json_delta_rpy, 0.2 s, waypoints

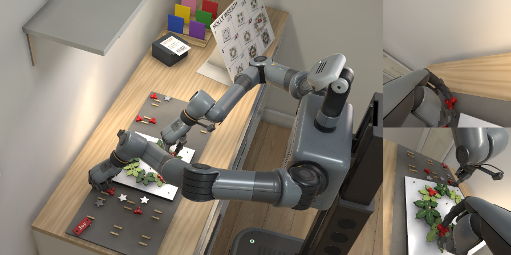R 516 -17 53, 0 1 -100, 74 67 0, 6, tips 17 31 123, 25 63 124, 6 45 63, -13 42 57. L 710 183 25, 0 0 -100, -76 -65 1, 7, tips 16 -31 123, 25 -63 124, 6 -45 64, -14 -42 56. Base. Camera 241 1154 1486, 12 -67 -73, -96 -26 7

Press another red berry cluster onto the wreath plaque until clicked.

{"right": {"position": {"x": 0.2, "y": 0.0, "z": -0.6}, "rotation": {"roll": -0.1, "pitch": 0.1, "yaw": 0.2}, "grip": 0.12, "thumb": {"thumb_x": -0.3, "thumb_y": -3.6, "thumb_z": 0.2}, "index": {"index_x": 0.1, "index_y": 3.4, "index_z": 0.2}, "middle": {"middle_x": 0.0, "middle_y": 0.0, "middle_z": -0.1}, "ring": {"ring_x": 0.1, "ring_y": 0.0, "ring_z": -0.1}}, "left": {"position": {"x": 0.7, "y": 0.1, "z": 0.0}, "rotation": {"roll": -0.2, "pitch": -0.1, "yaw": -0.1}, "grip": 0.00, "thumb": {"thumb_x": 2.3, "thumb_y": -9.5, "thumb_z": -2.5}, "index": {"index_x": -1.0, "index_y": 9.0, "index_z": -3.0}, "middle": {"middle_x": 0.0, "middle_y": 0.0, "middle_z": 0.3}, "ring": {"ring_x": 0.2, "ring_y": 0.3, "ring_z": 0.1}}, "base": {"forward": 0.1, "left": 0.0, "turn_left": 0.0}}
